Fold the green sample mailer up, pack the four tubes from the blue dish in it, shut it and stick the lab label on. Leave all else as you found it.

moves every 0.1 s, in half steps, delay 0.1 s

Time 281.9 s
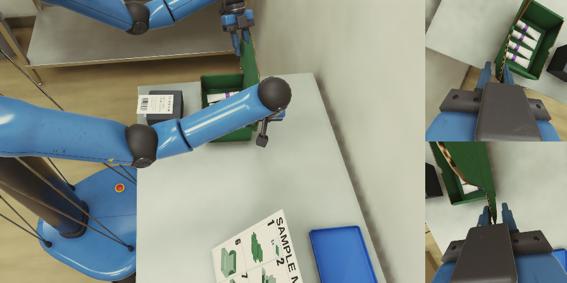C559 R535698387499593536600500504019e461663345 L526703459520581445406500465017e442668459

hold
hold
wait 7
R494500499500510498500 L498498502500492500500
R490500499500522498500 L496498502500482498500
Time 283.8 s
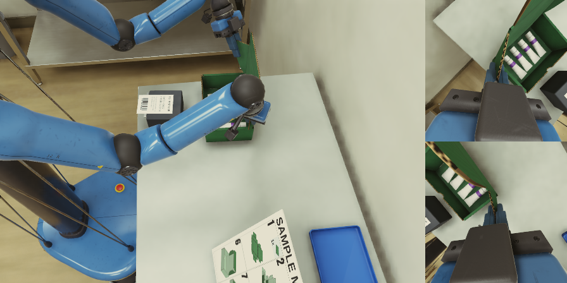C559 R529698388518593532589499455007e449674345 L523703457542581458429500430006e428681451

R489502505500536502500 L493498491500470500500
R489502505500536502500 L493498489502472500500
R491502507500534502500 L495500489502472500500
R491502509500534500500 L495500489500470500500
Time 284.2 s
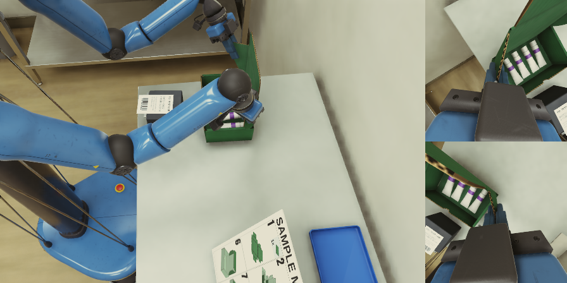C559 R527698389525593527574499433007e445677347 L521703455550581469446500416006e422685447

R491502509500536500500 L495500489500470500500
R493502509500536502500 L495500489500472500500
R495502510500534502500 L497502490500472500500
R495502512500534500500 L497502490500472500500
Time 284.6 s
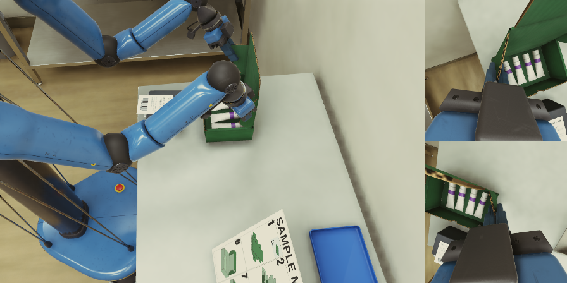C559 R525698391531593519553499415007e442678349 L520703453556581481467500406006e417688442

R495502512500534500500 L497500488500472500500
R497502512500534500500 L499500488500470502500
R497502510500534500500 L499500488500472502500
R497502510502532500500 L499500488500474500500
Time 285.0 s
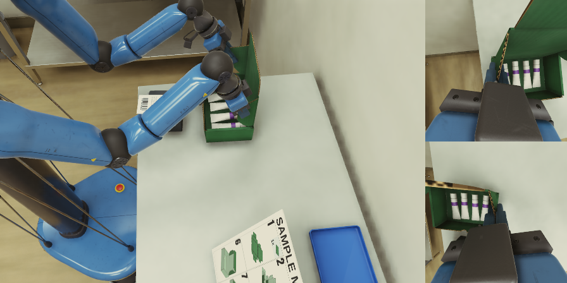C559 R524698394535593511532499405007e441677352 L520703451559581492486500401006e415689440

R499502510502530500500 L499502488500476500500
R499502510500528500500 L501502490500478502500
R501502508500522500500 L501500492500482502500
R501502506500516500500 L501500492500488502500
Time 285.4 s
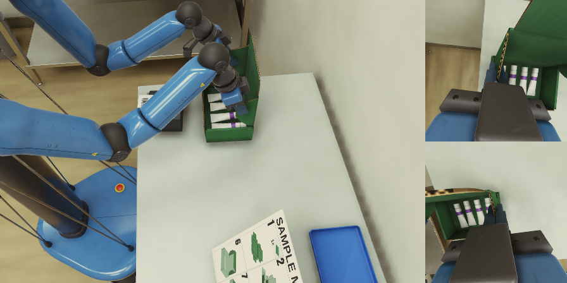C559 R524698396537593502507499400007e441676356 L519703448559580505508500400006e413690436

L500500496500494502500
hold
hold
R500502500500500496500 L500502498500500498500
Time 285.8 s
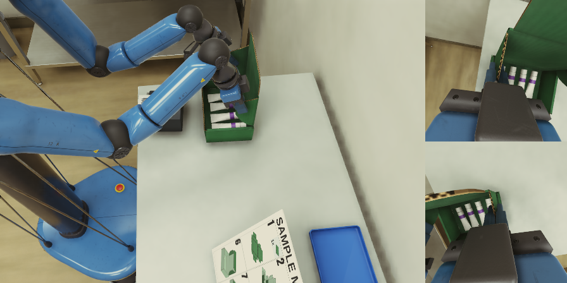C559 R524698397537593500502499400007e441676356 L519703448559581507512500401006e413690436

R498506498501500490500 L500504496501500492500
R496508498501500486500 L498506496499500486500
R498508500502500484500 L498508496500500484500
R500510502502500482500 L502508498502502482500
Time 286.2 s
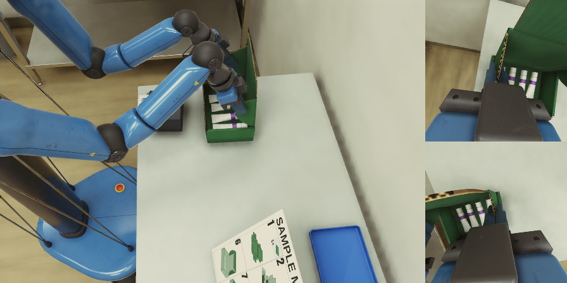C559 R523699396545589501501500400007e437679355 L519704447566575508512499401006e408692435

R502510502502498482500 L504508498502502482500
R502510502500498482500 L506508499502500484500
R504510502500498484500 L506508499500500484500
R504510502502498484500 L506508499500500484500
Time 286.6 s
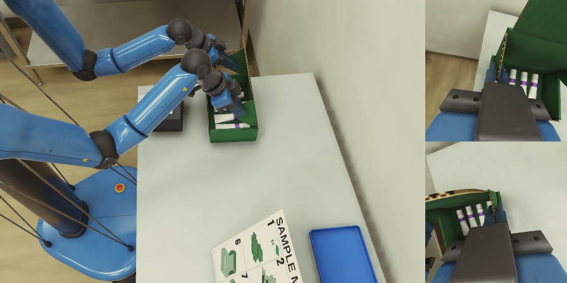C559 R523701396555583501501501400007e432682353 L520706447574566509512499401006e403693435

R502510502502500484500 L506508499502500484500
R504510502500500484500 L506508499501502486500
R504510502499498486500 L506508501501502486500
R504510502499498486500 L506508501499500486500
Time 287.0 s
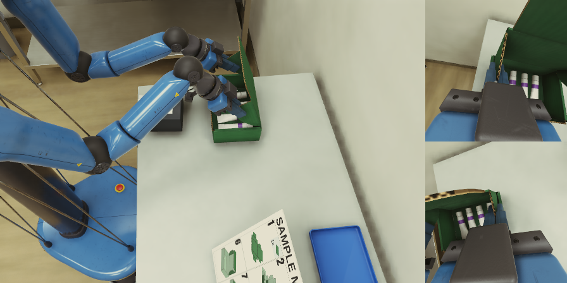C559 R524702396565576502501502400007e427685350 L521708447582557509512499401006e397694434

R504510500502498484500 L506508499499500486500
R504510500501498486500 L506508499501500486500
R504510500499500486500 L504508498501500488500
R504510502499500486500 L506508499501500488500
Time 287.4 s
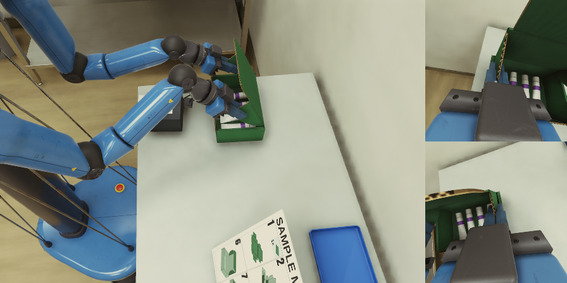C559 R525704396573568503502502400007e422688347 L523709447588547510512498401006e393695434

R504510502499500486500 L506508499501502488500
R504510502501500486500 L504510498499502488500
R502510502501498486500 L502510500499500488500
R500510500499498488500 L500510500501500488500
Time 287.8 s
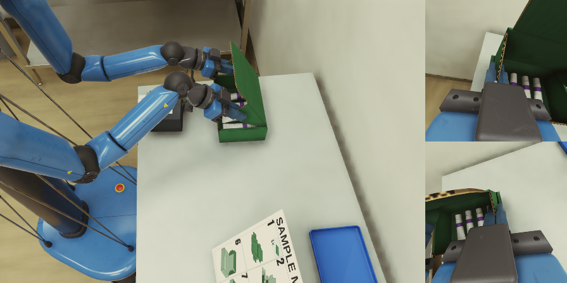C559 R525706397579561503502503400007e419689346 L523711447592539510511497401006e391695433

R500510500499500488500 L500510498501502490500
R500510502501500490500 L500510498501502490500
R498508502501500490500 L500508498501500492500
R498510500499500490500 L498508498501500492500
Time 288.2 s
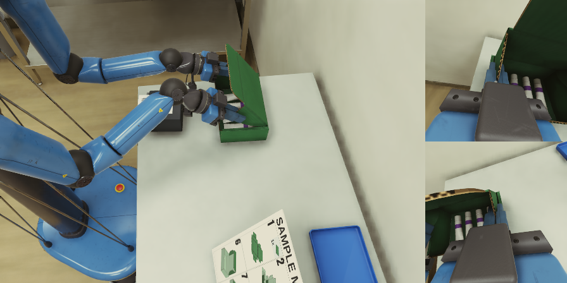C559 R525708396585553504502503400007e416691344 L523713448595530510511497401006e389695433

R498508500499500490500 L498508498501500492500
R498508502499498490500 L498508498501500492500
R496508502501498492500 L496508500501502492500
hold
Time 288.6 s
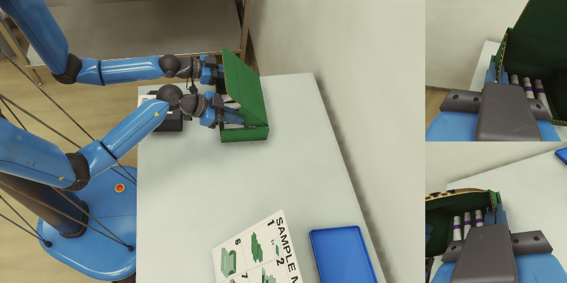C559 R524710396589546504503503400007e413692342 L523714447597522510511497401006e387695433

R498502502498500500500 L498504498498500500500
hold
hold
R500502502500500500515
